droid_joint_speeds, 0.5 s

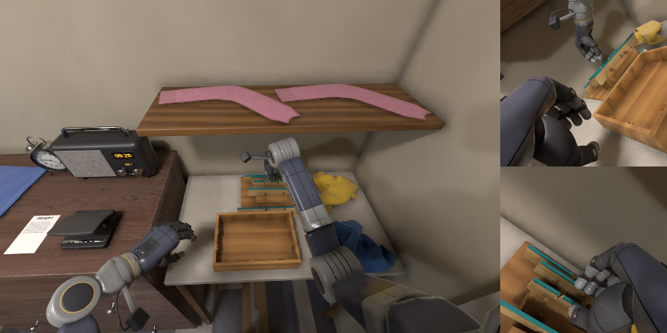R joints -5 41 -13 71 -2 -76 18, 638 -102 911, 0 0 -100, 100 -2 0, 21, tips 15 29 124, 21 65 125, 4 66 125, -12 66 122, -28 68 109. L joints 9 -21 15 128 61 -72 -59, 369 152 937, 37 -29 -88, -70 54 -47, 29, tips 15 -25 124, 21 -69 125, 4 -69 125, -12 -70 122, -28 -72 109. Torso joints 609. Base. Head -3 44. Camera 115 -4 1473, 71 -4 -70, -5 -100 0

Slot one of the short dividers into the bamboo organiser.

[0.01, -0.09, -0.01, -0.05, -0.02, 0.14, 0.01, 0.77, 0.000, 0.000, 0.000, 0.000, 0.000, 0.000, 0.000, 0.000, 0.000, 0.000, 0.000, 0.000, 0.000, 0.000, 0.000, 0.00, 0.00, 0.00, 0.00, 0.00, 0.00, 0.00, 0.69, 0.000, 0.000, 0.000, 0.000, 0.000, 0.000, 0.000, 0.000, 0.000, 0.000, 0.000, 0.000, 0.000, 0.000, 0.000, 0.000, 0.000, 0.000, 0.000, 0.00, 0.00]
